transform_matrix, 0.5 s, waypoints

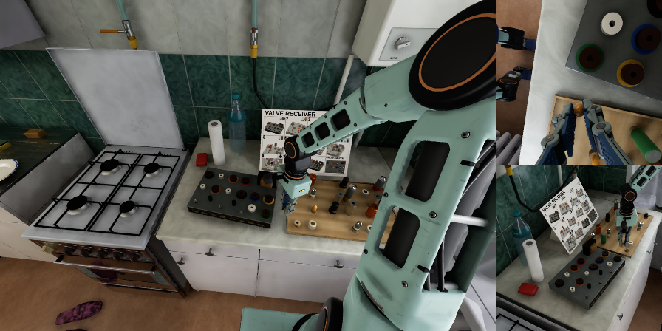R 427 46 104, 1 0 -100, 89 47 1, 14. Base. Camera 1 143 711, 72 7 -69, 10 -100 0
matrix: -0.466 0.885 0.006 0.427 0.885 0.466 0.001 0.046 -0.002 0.006 -1.000 0.104; gripper: 0.014
base: 0.000 0.000 0.000

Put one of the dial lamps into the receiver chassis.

matrix: -0.944 0.329 0.002 0.448 0.329 0.944 0.005 0.172 0.000 0.005 -1.000 0.119; gripper: 0.008
